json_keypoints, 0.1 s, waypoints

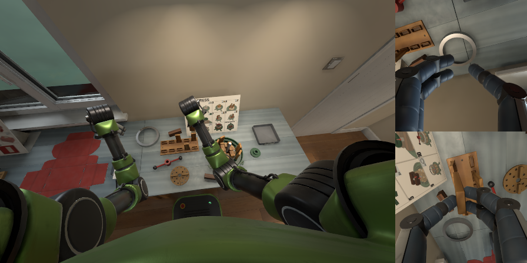R 564 -16 283, -2 1 -100, -99 12 2, 6, tips 0 -12 144, 12 11 146, -12 10 147. L 528 399 313, 16 -6 -98, 35 94 0, 20, tips 0 19 145, 12 -18 146, -12 -18 146. Base. Head -6 59. Camera 102 -5 950, 51 -5 -86, -10 -99 0
{"right": {"points": [566.5, -16.7, 403.0, 576.9, -17.6, 282.7, 551.1, -14.5, 283.3], "thumb": [0.0, -12.5, 144.3], "index": [11.5, 10.8, 146.1], "middle": [-11.5, 10.4, 146.6]}, "left": {"points": [508.3, 406.0, 431.1, 534.8, 417.6, 313.0, 521.1, 380.3, 312.9], "thumb": [0.0, 19.0, 145.5], "index": [11.5, -18.0, 146.2], "middle": [-11.5, -17.9, 146.1]}, "base": [0.0, 0.0, 0.000], "head": [-0.101, 1.029]}

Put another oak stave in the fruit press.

{"right": {"points": [541.8, -111.6, 418.0, 546.3, -113.3, 297.6, 527.7, -105.9, 298.5], "thumb": [0.0, 6.7, 134.6], "index": [11.5, -4.3, 139.0], "middle": [-11.5, -6.5, 138.5]}, "left": {"points": [508.3, 406.2, 431.6, 534.6, 417.4, 313.5, 521.2, 380.9, 313.4], "thumb": [0.0, 18.9, 145.5], "index": [11.5, -17.3, 146.1], "middle": [-11.5, -17.2, 146.1]}, "base": [0.2, 0.5, 0.000], "head": [-0.104, 1.030]}
